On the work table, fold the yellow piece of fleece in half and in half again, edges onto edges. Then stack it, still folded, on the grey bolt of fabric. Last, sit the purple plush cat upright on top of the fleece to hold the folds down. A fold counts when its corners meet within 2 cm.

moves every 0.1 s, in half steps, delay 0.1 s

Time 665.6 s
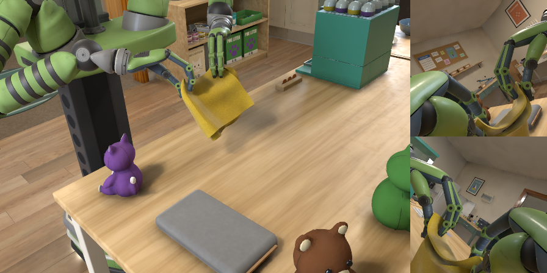C532 R481604477563577498577437497015t515526646i524556645m506555645e335605467 L503604498499577437500563577016t516477647i524446645m506445645e515491588

hold
hold
hold
R504498472 L505498473
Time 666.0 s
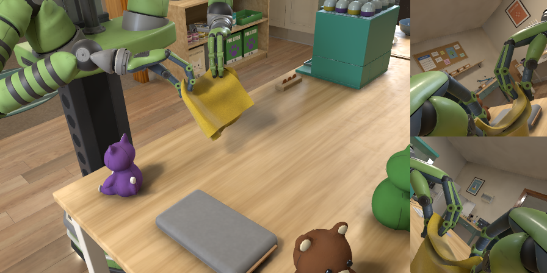C532 R481604477563577498577437497015t515526646i524556645m506555645e335605467 L503604498499577437500563577016t516477647i524446645m506445645e515491588

R507498439 L510498440
R512498405 L514498406
R514498387 L517498388
R516496379 L517496381
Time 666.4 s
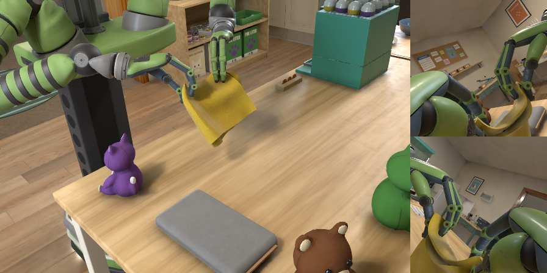C532 R483605465563578498578437497015t515526646i524556645m506555645e334596462 L505605486499577437500563577016t516477647i524446645m506445645e514493582

R515496377 L517494381
R512494395 L515494399
R510494418 L511496423
R508494438 L509496443
